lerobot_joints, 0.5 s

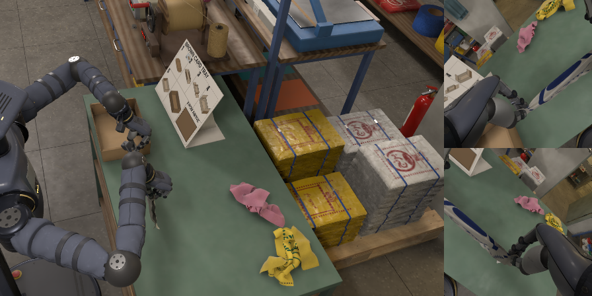R joints 99 46 -83 119 77 -86 66, 481 -131 1058, -16 0 -99, 98 14 -15, 0, tips 14 36 124, 26 47 125, 8 50 125, -10 43 56, -22 42 51. L joints 93 39 -77 118 73 -92 69, 481 96 1058, -15 0 -99, -98 14 15, 0, tips 15 -33 125, 25 -45 124, 8 -49 126, -10 -43 56, -22 -42 51. Torso joints 676. Base. Camera 226 -1037 2270, 33 62 -72, 93 -36 11
{"right_j1.pos": 99.0, "right_j2.pos": 46.4, "right_j3.pos": -83.3, "right_j4.pos": 119.3, "right_j5.pos": 76.9, "right_j6.pos": -85.6, "right_j7.pos": 65.8, "right_grip.pos": 0, "right_thumb_x.pos": 14.3, "right_thumb_y.pos": 36.2, "right_thumb_z.pos": 124.3, "right_index_x.pos": 25.7, "right_index_y.pos": 47.1, "right_index_z.pos": 124.5, "right_middle_x.pos": 8.4, "right_middle_y.pos": 50.1, "right_middle_z.pos": 125.4, "right_ring_x.pos": -9.8, "right_ring_y.pos": 42.6, "right_ring_z.pos": 55.7, "right_little_x.pos": -21.9, "right_little_y.pos": 41.8, "right_little_z.pos": 50.5, "left_j1.pos": 93.0, "left_j2.pos": 39.2, "left_j3.pos": -76.5, "left_j4.pos": 117.6, "left_j5.pos": 73.1, "left_j6.pos": -91.7, "left_j7.pos": 68.8, "left_grip.pos": 0, "left_thumb_x.pos": 14.9, "left_thumb_y.pos": -32.8, "left_thumb_z.pos": 124.5, "left_index_x.pos": 25.2, "left_index_y.pos": -45.2, "left_index_z.pos": 124.0, "left_middle_x.pos": 8.4, "left_middle_y.pos": -49.4, "left_middle_z.pos": 126.2, "left_ring_x.pos": -9.9, "left_ring_y.pos": -42.8, "left_ring_z.pos": 55.6, "left_little_x.pos": -21.8, "left_little_y.pos": -42.0, "left_little_z.pos": 50.9, "t1.pos": 676.5, "forward.pos": 0.0, "left.pos": 0.0, "turn_left.pos": 0.0}

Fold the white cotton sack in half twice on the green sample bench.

{"right_j1.pos": 100.8, "right_j2.pos": 49.7, "right_j3.pos": -77.5, "right_j4.pos": 131.5, "right_j5.pos": 97.1, "right_j6.pos": -93.1, "right_j7.pos": 74.2, "right_grip.pos": 1, "right_thumb_x.pos": 17.5, "right_thumb_y.pos": 60.6, "right_thumb_z.pos": 114.4, "right_index_x.pos": 20.0, "right_index_y.pos": 36.7, "right_index_z.pos": 119.5, "right_middle_x.pos": 5.5, "right_middle_y.pos": 39.4, "right_middle_z.pos": 119.5, "right_ring_x.pos": -9.9, "right_ring_y.pos": 42.8, "right_ring_z.pos": 55.5, "right_little_x.pos": -21.5, "right_little_y.pos": 41.8, "right_little_z.pos": 50.5, "left_j1.pos": 94.6, "left_j2.pos": 41.4, "left_j3.pos": -71.2, "left_j4.pos": 129.5, "left_j5.pos": 94.1, "left_j6.pos": -98.2, "left_j7.pos": 79.4, "left_grip.pos": 0, "left_thumb_x.pos": 17.6, "left_thumb_y.pos": -58.1, "left_thumb_z.pos": 115.2, "left_index_x.pos": 19.9, "left_index_y.pos": -35.5, "left_index_z.pos": 119.5, "left_middle_x.pos": 4.4, "left_middle_y.pos": -36.3, "left_middle_z.pos": 118.7, "left_ring_x.pos": -10.1, "left_ring_y.pos": -42.8, "left_ring_z.pos": 55.5, "left_little_x.pos": -21.4, "left_little_y.pos": -41.7, "left_little_z.pos": 51.4, "t1.pos": 676.8, "forward.pos": 0.0, "left.pos": -0.1, "turn_left.pos": 0.0}
